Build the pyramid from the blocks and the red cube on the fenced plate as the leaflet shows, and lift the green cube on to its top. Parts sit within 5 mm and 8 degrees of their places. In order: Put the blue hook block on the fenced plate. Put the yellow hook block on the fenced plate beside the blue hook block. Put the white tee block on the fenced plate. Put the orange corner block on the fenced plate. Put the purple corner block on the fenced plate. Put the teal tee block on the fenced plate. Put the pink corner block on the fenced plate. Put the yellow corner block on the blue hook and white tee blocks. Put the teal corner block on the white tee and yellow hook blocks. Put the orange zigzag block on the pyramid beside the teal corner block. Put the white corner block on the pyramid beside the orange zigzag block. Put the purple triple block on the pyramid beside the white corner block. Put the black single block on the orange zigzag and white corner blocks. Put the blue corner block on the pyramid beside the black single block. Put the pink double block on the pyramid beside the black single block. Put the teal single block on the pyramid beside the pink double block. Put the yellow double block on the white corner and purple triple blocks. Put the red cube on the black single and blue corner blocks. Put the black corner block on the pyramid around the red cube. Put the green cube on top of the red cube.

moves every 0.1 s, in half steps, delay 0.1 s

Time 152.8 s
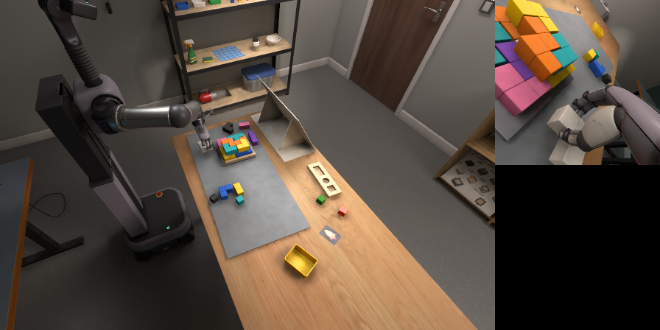C549 R447734486500600500541500409024t513520604i521556605m506557605r492534550e434652443

R569436531498426500500e491462479
R575452532498420500500r500501498
R575468532498420500500
R575482532500420500500
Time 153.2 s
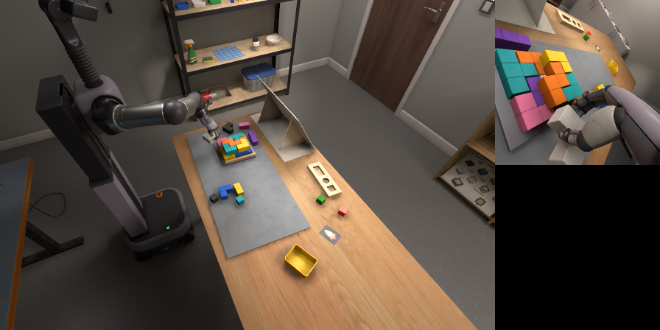C549 R456722490500600500570500428024t513520604i521556605m506557605r492534549e433645439

R575494532500420500500
R574500534500420498500t504527491r500501500e497508475
R574502534500420498500
R573502532502420498500
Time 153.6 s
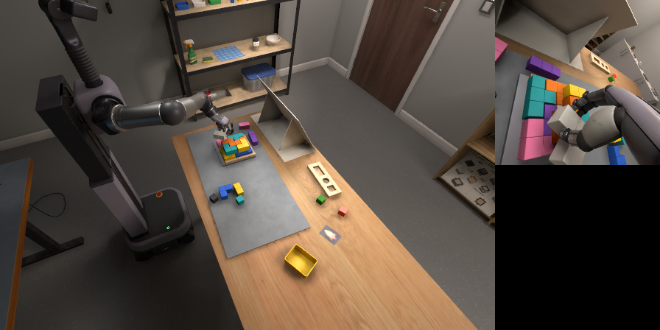C549 R471719496499600499596500473024t513520604i521556605m506557605r492535547e432643435

R569502529502424500500
R563502526502430500500
R551506523500444498500
R538508519500458498500
